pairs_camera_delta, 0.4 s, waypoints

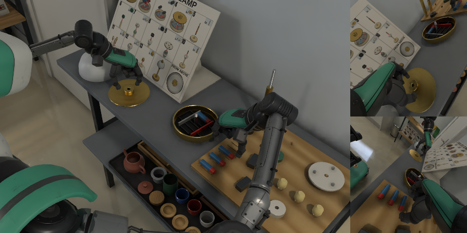R 139 76 962, -1 71 70, -68 -52 52, 41, tips 15 8 124, 15 85 126, 6 44 74, -10 40 66, -22 40 60. L -151 -103 1156, -1 71 71, -95 21 -22, 29, tips 15 -17 124, 15 -77 125, 6 -44 75, -10 -40 66, -21 -39 59. Base. Camera 770, 1 -71 -71

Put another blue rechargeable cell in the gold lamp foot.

R: position x=+1 y=+11 z=+13 grip=-11 thumb thumb_x=+0 thumb_y=+7 thumb_z=+0 index index_x=+0 index_y=-9 index_z=+0 middle middle_x=+0 middle_y=+0 middle_z=+0 little little_x=+0 little_y=+0 little_z=+0 | L: position x=+0 y=+0 z=+0 rotation rx=+0.0 ry=+0.0 rz=-0.2 thumb thumb_x=+0 thumb_y=+0 thumb_z=+0 index index_x=+0 index_y=+0 index_z=+0 middle middle_x=+0 middle_y=+0 middle_z=+0 ring ring_x=+0 ring_y=+0 ring_z=-1 little little_x=+0 little_y=+0 little_z=+0 | base forward=+0 left=+0 turn_left=+0.1
